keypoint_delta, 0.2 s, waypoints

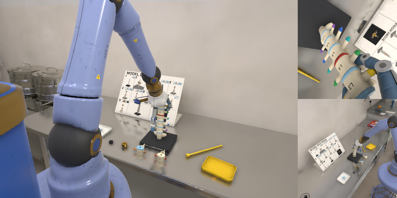R 72 359 795, 23 83 51, 34 -56 76, 83, tips 0 -110 129, 16 9 147, -17 9 147. Base. Camera 525, 1 35 94, 100 -4 0

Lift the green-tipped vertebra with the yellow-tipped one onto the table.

R499499500506491512495509487t500500500i496498498m507497498
